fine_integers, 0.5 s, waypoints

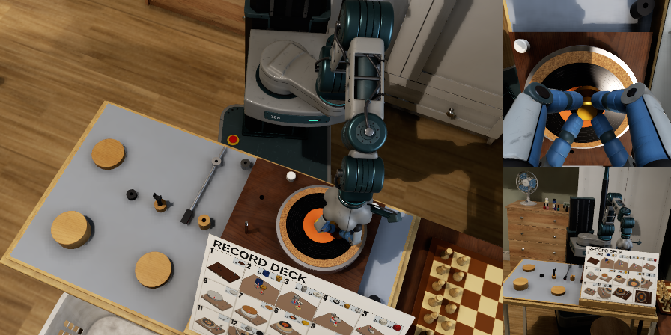R 516 144 932, 0 1 -100, 45 -90 -1, 22, tips 0 -20 155, 20 0 156, 0 20 156, -20 0 156. Base. Camera 950 -46 2053, -45 -2 -89, -7 100 1
51603,14368,93235,-30518,-7180,-76,2169,0,-2024,15527,2027,0,15553,0,2045,15581,-2023,0,15578,0,0,0

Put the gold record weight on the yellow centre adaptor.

49608,11228,91635,-30527,-7296,49,731,0,-830,14932,-167,0,14353,0,-144,14385,166,0,14383,-9,0,-4
